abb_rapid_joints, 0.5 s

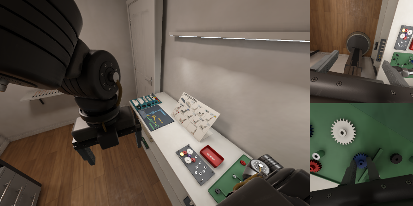R joints 0 14 71 86 26 -101 34, 143 -681 26, 0 0 -100, -75 66 0, 26. L joints 141 4 -93 119 -60 43 -144, 316 -1 537, 0 0 -100, 0 -100 0, 110. Torso joints 935. Base. Head -23 34. Camera 132 -35 799, 76 -32 -57, -39 -92 0
T_ROB_R: MoveAbsJ [-0.2,14.5,71.2,86.1,26.1,-100.9,33.9], vmax, fine, tool0;
T_ROB_R: g_MoveTo 25.7;
T_ROB_L: MoveAbsJ [141.3,3.6,-93.3,119.1,-59.6,43.4,-143.6], vmax, fine, tool0;
T_ROB_L: g_MoveTo 110.0;
Set_torso [935.0];
Set_base [0.0,0.0,0.0];
Set_head [-22.8,34.4];

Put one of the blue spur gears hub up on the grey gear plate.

T_ROB_R: MoveAbsJ [-0.1,14.5,71.2,86.0,26.1,-100.8,33.9], vmax, fine, tool0;
T_ROB_R: g_MoveTo 0.0;
Set_base [-0.1,0.0,0.0];
